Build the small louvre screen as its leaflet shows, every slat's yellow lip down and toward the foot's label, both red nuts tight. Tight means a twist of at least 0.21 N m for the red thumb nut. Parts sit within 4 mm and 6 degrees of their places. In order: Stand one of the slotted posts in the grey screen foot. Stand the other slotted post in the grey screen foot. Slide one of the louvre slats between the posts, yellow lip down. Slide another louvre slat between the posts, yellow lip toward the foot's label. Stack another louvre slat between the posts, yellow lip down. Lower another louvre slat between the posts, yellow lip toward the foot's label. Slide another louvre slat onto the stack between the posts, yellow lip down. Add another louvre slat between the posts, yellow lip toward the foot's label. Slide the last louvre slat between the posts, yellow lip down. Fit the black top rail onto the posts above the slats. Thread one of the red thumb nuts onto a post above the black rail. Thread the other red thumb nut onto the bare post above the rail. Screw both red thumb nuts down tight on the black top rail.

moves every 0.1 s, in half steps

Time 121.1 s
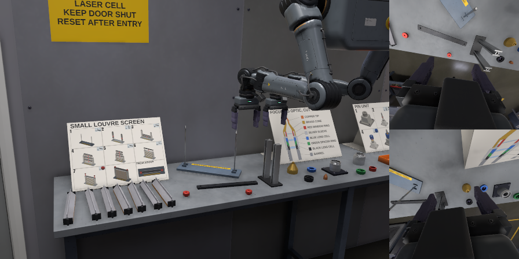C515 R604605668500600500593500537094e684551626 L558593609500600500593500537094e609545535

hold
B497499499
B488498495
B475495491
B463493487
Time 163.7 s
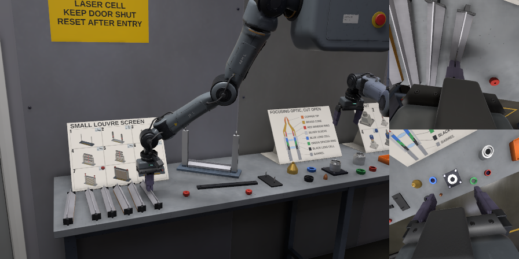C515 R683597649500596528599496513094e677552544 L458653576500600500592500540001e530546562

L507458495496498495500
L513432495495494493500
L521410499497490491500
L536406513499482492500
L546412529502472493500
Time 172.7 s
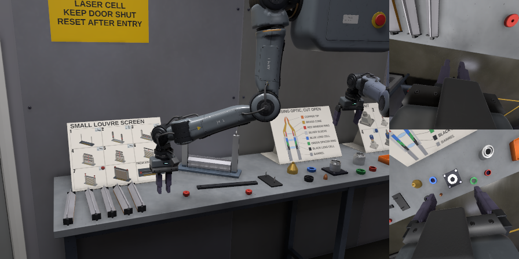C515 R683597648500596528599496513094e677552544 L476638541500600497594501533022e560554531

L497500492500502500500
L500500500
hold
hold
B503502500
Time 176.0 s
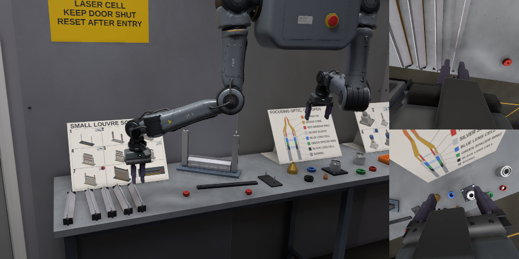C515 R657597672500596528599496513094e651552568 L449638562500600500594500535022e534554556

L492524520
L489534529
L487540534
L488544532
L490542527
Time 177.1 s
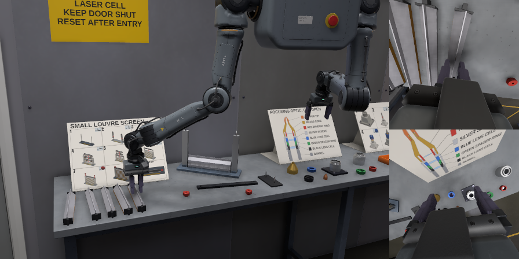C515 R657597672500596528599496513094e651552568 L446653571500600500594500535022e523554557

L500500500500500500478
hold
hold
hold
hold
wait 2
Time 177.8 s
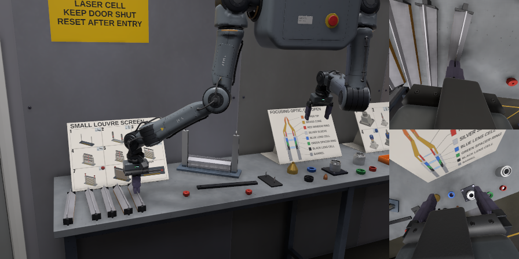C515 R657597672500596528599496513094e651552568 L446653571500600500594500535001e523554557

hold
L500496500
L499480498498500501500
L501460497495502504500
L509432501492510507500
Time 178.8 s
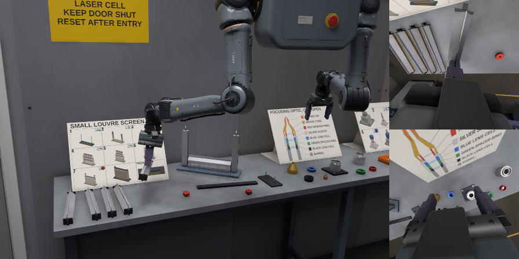C515 R657597672500596528599496513094e651552568 L458625580484598489599515496001e539551539

L572458566491554505500
L571462570493552505500
L572466572494550502500
L571466575494548500500
L571466575495548498500
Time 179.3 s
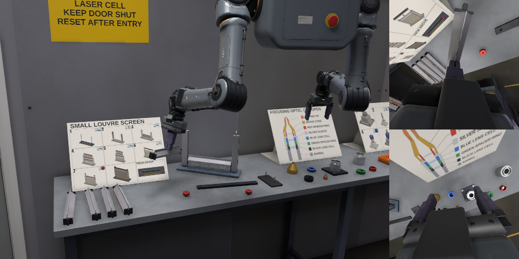C515 R657597672500596528599496513094e651552568 L478615600476597492585516450001e530545524

L571466575494548496500
L571466577494546496500
L568466578495548493500
L568466578495550491500
L572464579497552491500
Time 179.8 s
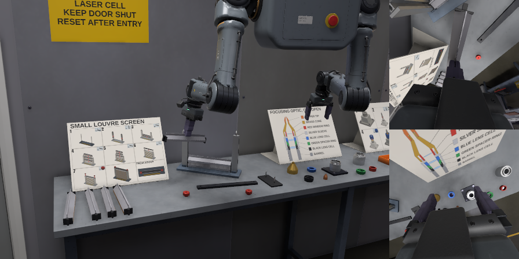C515 R657597672500596528599496513094e651552568 L497605621479598497554509417001e525548533

L571462577496556489500
L571462575494562489500
L571462575496566489500
L567462572495566487500e554512575
L562470561493562487500e548508570
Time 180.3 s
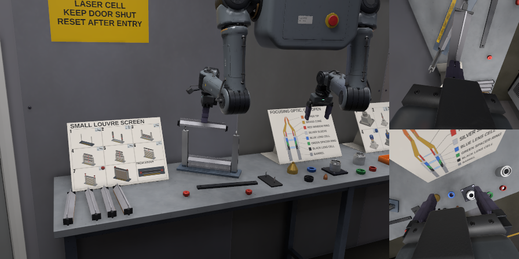C515 R657597672500596528599496513094e651552568 L515596639489599502504502400001e538554552

L552480552495554491500e540504560
L535496532498538494500e525500540
L519506519499522496500e511500519
L507508508499510496500e503500509
L503502503e501500504
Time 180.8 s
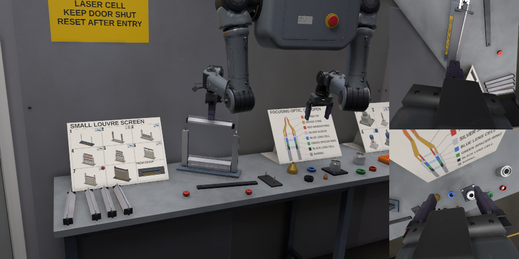C515 R657597672500596528599496513094e651552568 L523595647496600501472500404001e543554562

L502500499500500500500
hold
hold
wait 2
L500518500
L500536500
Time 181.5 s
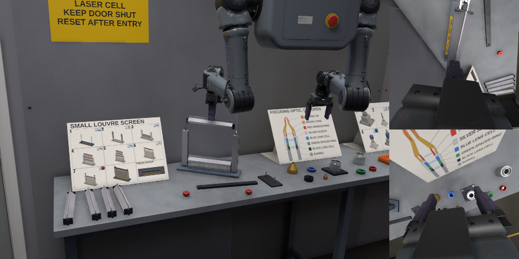C515 R657597672500596528599496513094e651552568 L523596647496600501472500404001e543554561

L501540497
L504534499
L504528499
L504524499
L502530499498500494500
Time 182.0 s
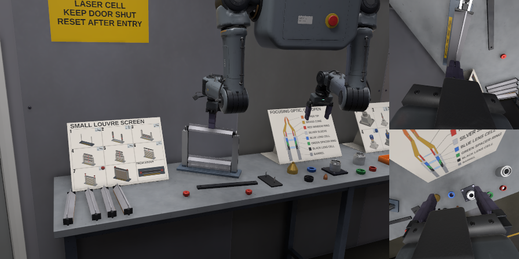C515 R657597672500596528599496513094e651552568 L524605647495600501472500404001e537555559

L500542500497502491500
L502562499497500492500
L502580499
L504586499
L504584499
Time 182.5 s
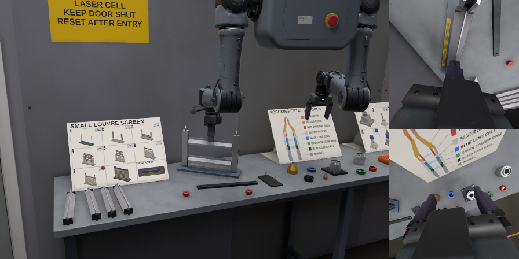C515 R657597672500596528599496513094e651552568 L524621647500600499472499404001e531555560

L504574499
L504560499
L502540499
L502526499
L502514499
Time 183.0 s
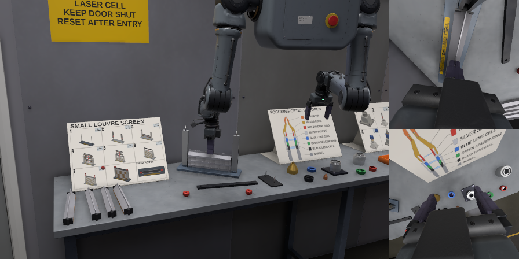C515 R657597672500596528599496513094e651552568 L524637647500600500472500404001e524554563

hold
hold
L502502499500500500521
hold
hold
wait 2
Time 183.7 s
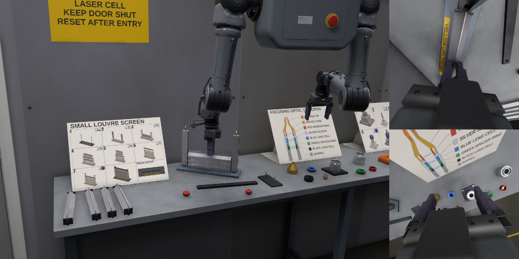C515 R657597672500596528599496513094e651552568 L524638647500600500472500404021e524554563

hold
hold
L500500500
L498492494
L495478485
L487476462500498500500
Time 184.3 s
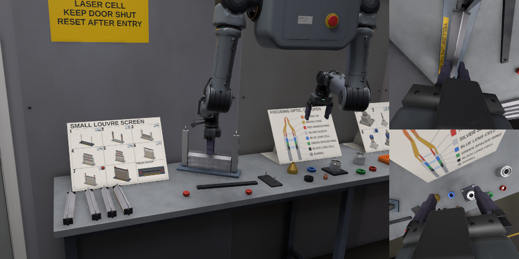C515 R657597672500596528599496513094e651552568 L524636645500600500472500404022e524554561

L474482433500494500500
L461492412499490503500
L449502408498484505500
L439506415498478507500
L432506420496470508500
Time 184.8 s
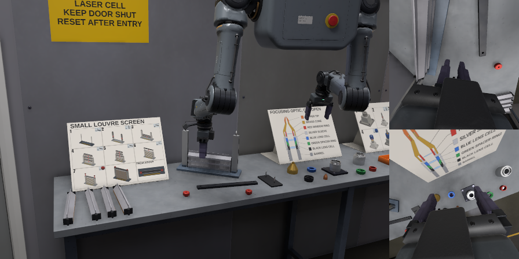C515 R657597672500596528599496513094e651552568 L514634626498600499482499402022e525551541

L427506424494462508500
L424506427494452508500e519488464
L421504432496446506500
L419502433495442504500
L418502435495438504500
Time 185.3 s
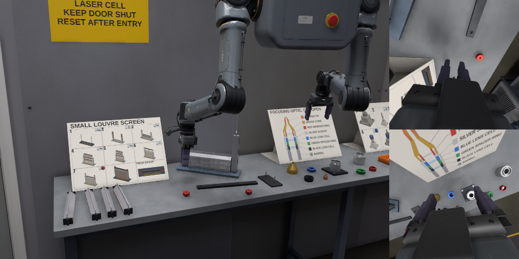C515 R657597672500596528599496513094e651552568 L491635604494599492530494405022e531549534

L418500435494436502500
L420498435498434501500
L424498433500432500500
L425500431502430499500
L424500433504430499500
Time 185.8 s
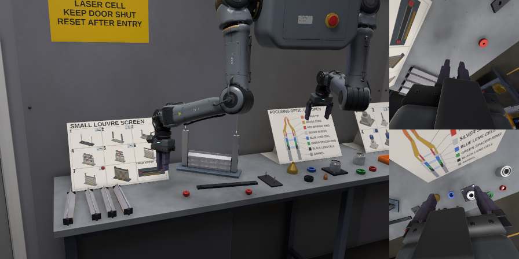C515 R657597672500596528599496513094e651552568 L469635585501599489581493442022e539552545

L424502433504430501500
L426504433505430502500
L425506431506430504500
L423506432506430506500
L427506437505436507500
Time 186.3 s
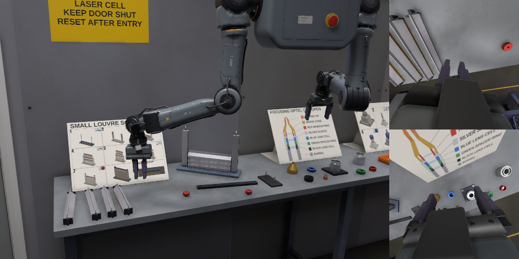C515 R657597672500596528599496513094e651552568 L449636566504600497600496505022e531554557

L436508444503444508500
L451506458502456506500
L467504473501474504500
L482502485499486504500
L492500494
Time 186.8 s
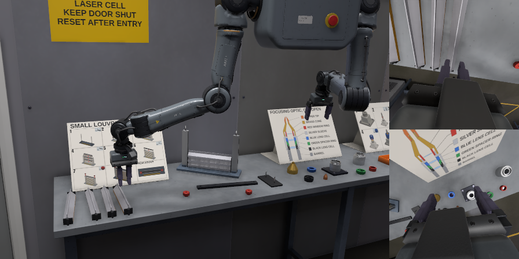C515 R657597672500596528599496513094e651552568 L437638556500600500592500539022e522554558

L497500499500498500500
hold
hold
hold
hold
hold
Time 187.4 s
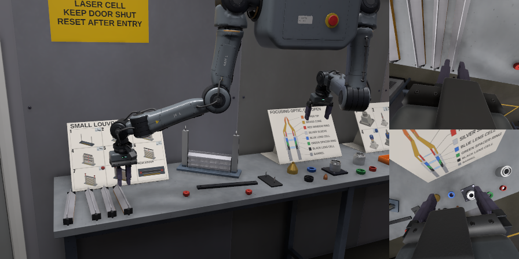C515 R657597672500596528599496513094e651552568 L437638556500600500592500540022e522554559

L496512508
L491524518
L487532530e476498510
L485540535
L485544535
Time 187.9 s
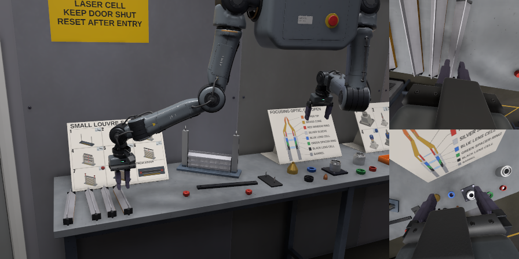C515 R657597672500596528599496513094e651552568 L434645562501600500592499540022e517553560

L488542525
L495534515
L498522507
L501510502
L500502500
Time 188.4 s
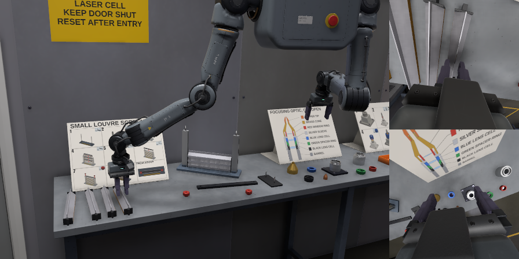C515 R657597672500596528599496513094e651552568 L433653565500600500592500540022e510551561

hold
hold
hold
L500500500500500500478
hold
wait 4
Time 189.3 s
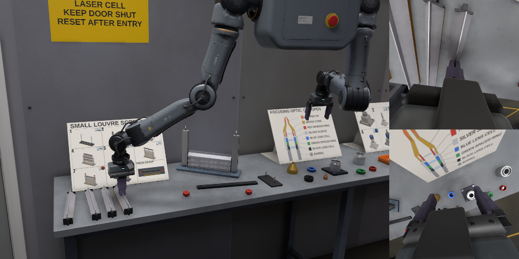C515 R657597672500596528599496513094e651552568 L433653565500600500592500540001e510552561

L500498500
L503482501498500501500
L505460502496504501500
L513434508494510500500
L524416515494518500500
